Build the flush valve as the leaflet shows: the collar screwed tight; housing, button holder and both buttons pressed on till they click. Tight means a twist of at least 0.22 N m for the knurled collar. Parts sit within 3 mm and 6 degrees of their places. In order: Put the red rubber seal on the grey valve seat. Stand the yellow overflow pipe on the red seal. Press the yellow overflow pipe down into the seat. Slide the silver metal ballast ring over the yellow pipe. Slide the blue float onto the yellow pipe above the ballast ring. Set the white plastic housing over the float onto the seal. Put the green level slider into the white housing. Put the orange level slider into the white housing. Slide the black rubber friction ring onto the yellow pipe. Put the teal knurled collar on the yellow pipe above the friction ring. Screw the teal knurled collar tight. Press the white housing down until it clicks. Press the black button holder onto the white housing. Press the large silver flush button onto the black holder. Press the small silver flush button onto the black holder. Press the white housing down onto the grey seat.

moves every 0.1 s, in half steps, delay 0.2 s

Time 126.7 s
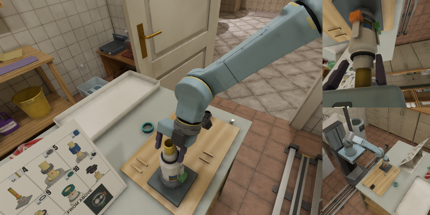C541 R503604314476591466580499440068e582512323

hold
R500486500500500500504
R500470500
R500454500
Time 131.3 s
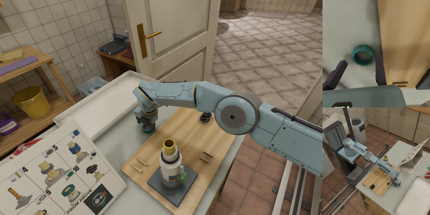C541 R476644377500600500584500446072e542576331

R498512500
hold
R500502500
hold
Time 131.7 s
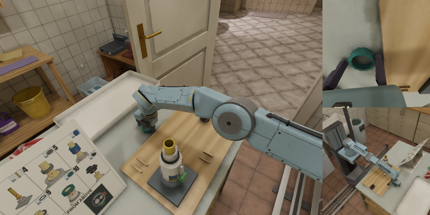C541 R476647376501600500584500446072e541581330

hold
R500500502500500500460
R500500502500500500460
R500500500500500500460
R500500498500500500460
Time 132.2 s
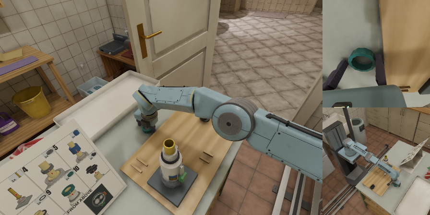C541 R476648377501600500584500446067e541581330

R500500500500500500490
R500500500500500500490
R500500500500500500490
hold
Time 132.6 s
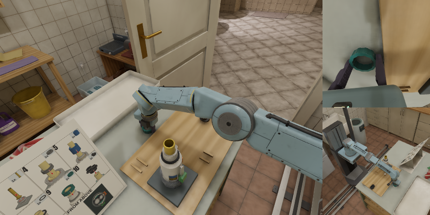C541 R476648376501600500584500446053e541581330

R499500502
hold
R500500500
hold
hold
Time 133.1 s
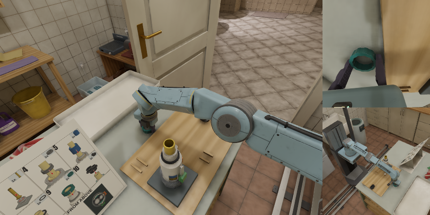C541 R476648377501600500584500446053e541582330

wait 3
R500488500
R502476500
R504462499500498500500
R505452495500494500500
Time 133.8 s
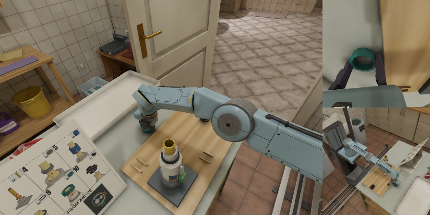C541 R476647377501600500584500446053e541581330

R505440488500488500500
R507438480500482500500
R510438475500478500500e528424505
R512436472500478500500
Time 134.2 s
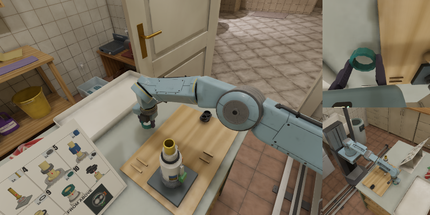C541 R477636375501600501587500450053e543570330

R513434476498478500500
R511436477498478500500
R513434476500480500500
R514432474500478500500
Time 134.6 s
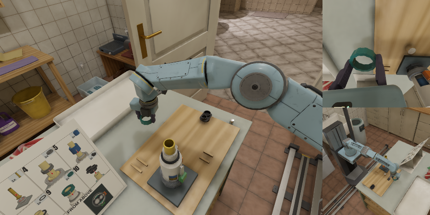C541 R479624370500600501593500463053e549554331

R515432471498478500500
R517436471498478500500
R518444465500474500500
R520450458500470500500
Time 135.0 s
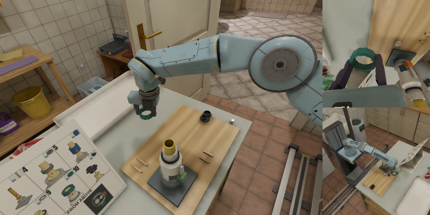C541 R482608364500600500598500481053e554541328

R524454455500472498500
R527454454500472500500
R527454452500470500500
R526454450500468500500
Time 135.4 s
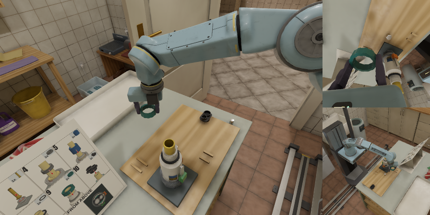C541 R486598357500600500600500499053e561529325

R526456450500470498500
R526460450500472498500
R526468450498474500500
R528474447498478500500
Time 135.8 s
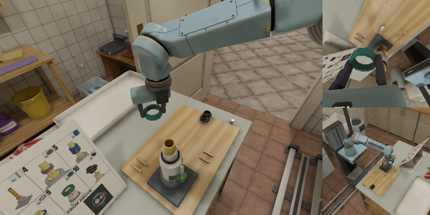C541 R493587345500600501597500525053e568517320

R527488444500488500500
R526500440
R525506442
R522508449
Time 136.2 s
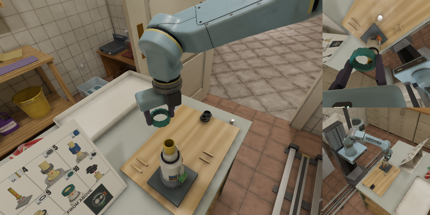C541 R498581335499600500592500540053e576509314

R516518465
R509528485e502504508
R503528495
R502522500
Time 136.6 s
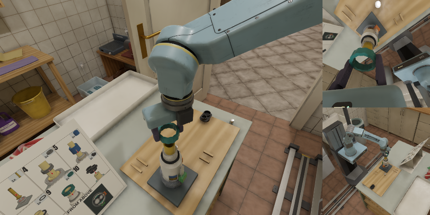C541 R504584322499600501592500540053e579504309

R500512498
hold
hold
hold
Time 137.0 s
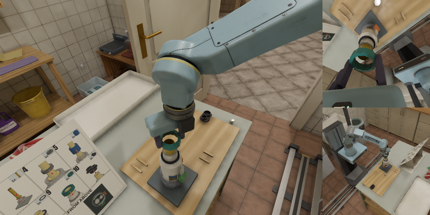C541 R504588322500600500592500540053e579506311

hold
R498504500
R494508501500500498500
R494514501
R498518500
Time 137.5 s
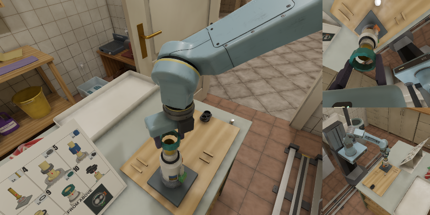C541 R504589322500600500592500540053e578506311

R501520498
R500522498
R500520498
R500516498
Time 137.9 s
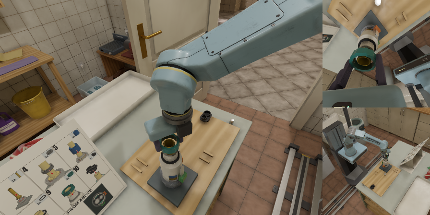C541 R503593322500600500592500540053e577507313

R500510500
R498508500
hold
R500502500
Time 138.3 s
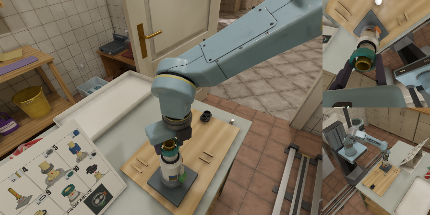C541 R503596322500600500592500540053e576509313

hold
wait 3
R500504500
R502506501500502502500
R502506501
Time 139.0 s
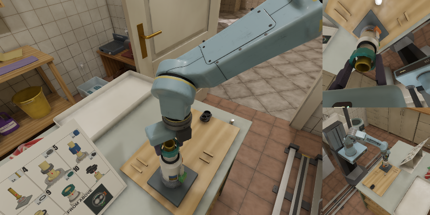C541 R503597322500600500592500540053e575509314

R502504500500500500500
hold
R500502500
R500502500
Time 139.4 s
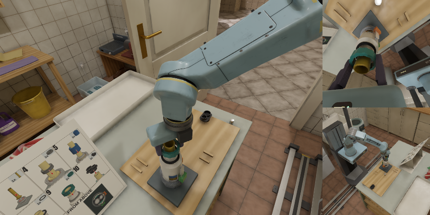C541 R503598322500600500592500539053e575509314

R500504500
R500504500
R500504500
R500504500
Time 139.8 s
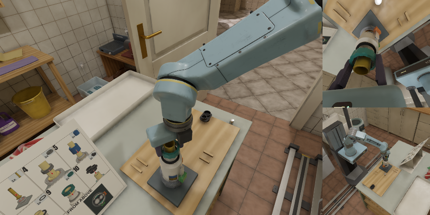C541 R503598322500600500592500539053e575509314

hold
R500504500
R500504500
R500504500
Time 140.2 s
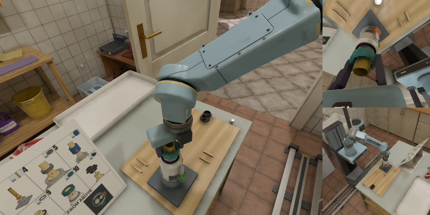C541 R503599322500600500592500539053e575509314

R500504500
hold
R500502500
R500504500
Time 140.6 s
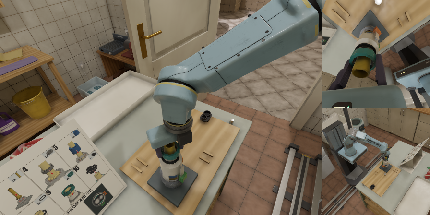C541 R503600322500600500592500539053e575510315

hold
R500502498
R501502498
hold
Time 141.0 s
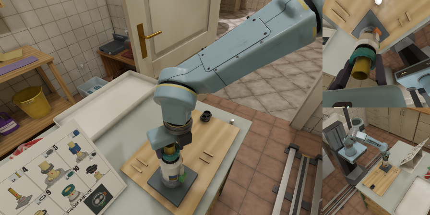C541 R503601322500600500592500539053e574510315

R500502502
R500504500
R500504500
R500504500
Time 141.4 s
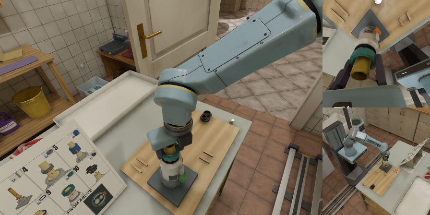C541 R503601321500600500592500539053e574510315

R500500500
hold
hold
hold
hold
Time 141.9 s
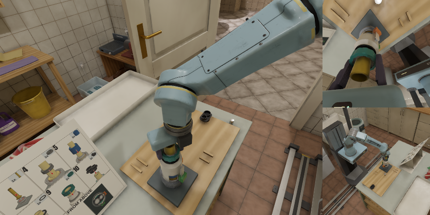C541 R503602321500600500592500539053e574510315

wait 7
R500500500500508500500
R500500500500520500500
R500500500500528500500
R500500500500530500500
R500500502500530500500
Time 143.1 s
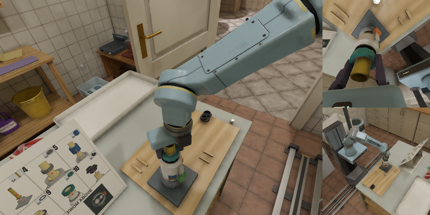C541 R503602321500600500594500533053e574510314

R500500502502532500500
R500502500502532500500
R500502500502530500500
R500502502502530500500
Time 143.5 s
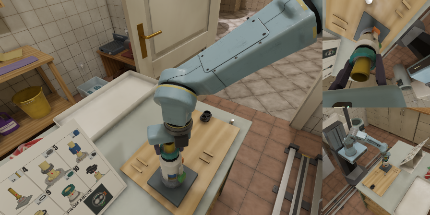C541 R503601321500600499599500510053e573509313

R500500502502526500500
R500500500502520500500
R500500500502514500500
R500500502502510501500
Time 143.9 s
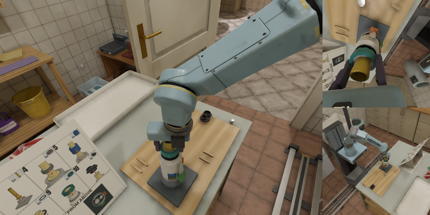C541 R504601321500600499599500489053e573508311

R500500502502512501500
R498500500502520500500
R498500500502522500500
R499500502502518501500
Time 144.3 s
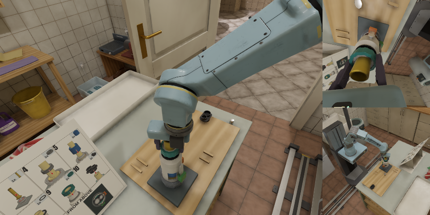C541 R504601320500600499598500480053e573508310

R500500502502512501500
R500500502502510501500
R499500502502510501500
R499500502502512501500
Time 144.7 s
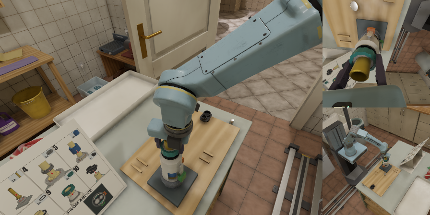C541 R504601319500600499594499467053e572507308

R498500500502512501500
R500500500502510501500
R499500502502510501500
R499500502502516501500
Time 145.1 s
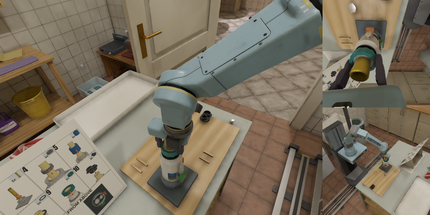C541 R503601319500600499592499460053e572507308

R500498500502524501500
R500498500502530501500
R500498502502524501500
hold
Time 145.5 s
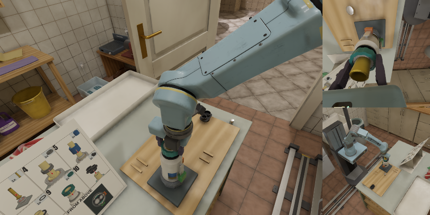C541 R503601318500600499586499449053e571507306

hold
R500500506504508501500
R497500503504534499500
R494500501502562500500
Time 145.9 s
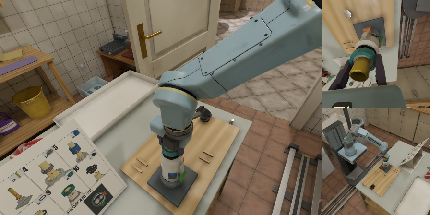C541 R503601318500600499581499441053e571506306

R494500501504576501500
R495500505504578501500
R494500508506580500500
R493502512508576500500
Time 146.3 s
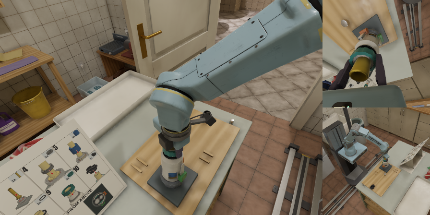C541 R502601316501600498553497415053e569506302

R496500509508560500500
R499498504504538501500
R501498506504528499500
R501498506506526499500
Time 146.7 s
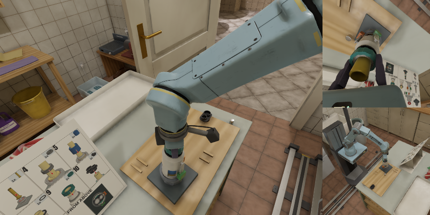C541 R500601317500600498504498400053e566506298

R500498508506540499500
R499498511505560497500
R499500513505574497500
R500500508503580497500
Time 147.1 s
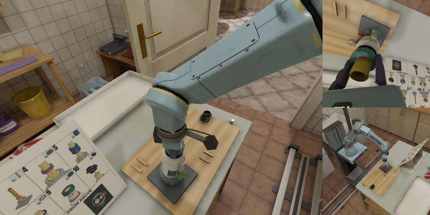C541 R499601316499600498481498402053e565506297

R502500510503576495500
R504500509503558495500
R503500505503538495500
R505500503503530495500
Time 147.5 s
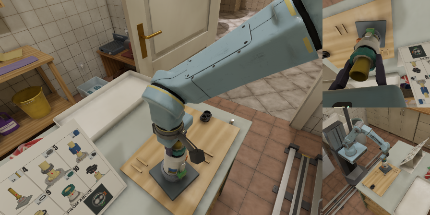C541 R497601318498600498432498427053e562506293

R505500503504528493500
R505500505504540493500
R506500509502560493500
R507500513502572493500
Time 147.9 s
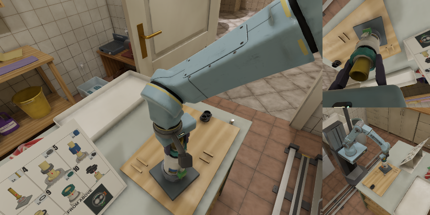C541 R496601319497600498417497445053e561506292

R509500512502578491500
R511500512500580492500
R510502506500580492500
R507502502500576492500
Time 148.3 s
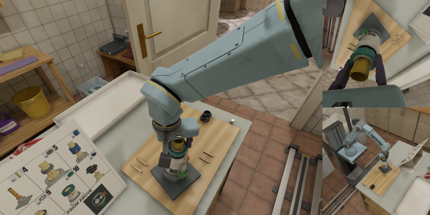C541 R496601321497600499401497484054e559507289

R504502499498576492500
R501502498496578493500
R501502498495578495500
R499500496495578495500
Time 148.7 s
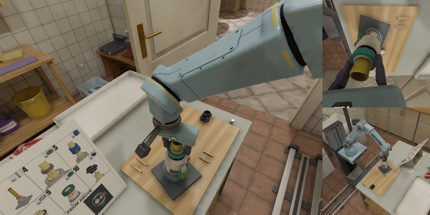C541 R496600324497600502412496547054e556508284

R499500496493580498500
R497500497493578498500
R497500497494578500500
R498500499494578501500
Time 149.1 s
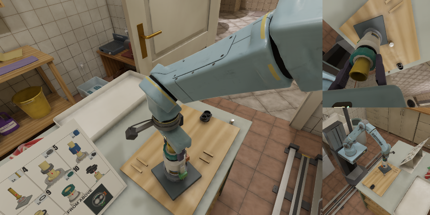C541 R496601326499600503453497588054e552510280

R498500499495578503500
R495500497495574503500
R493500498495546503500
hold
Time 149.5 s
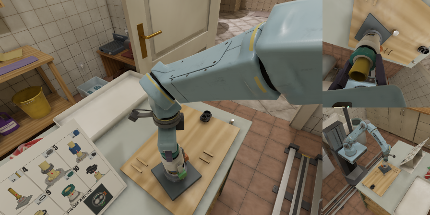C541 R497600328501600503502497600054e548513276

R494500501500504502500
hold
hold
R498500500500500500514
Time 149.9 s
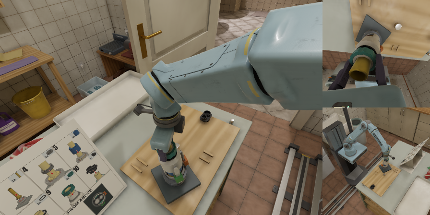C541 R497601327501600500529500596054e547513275

hold
hold
hold
hold
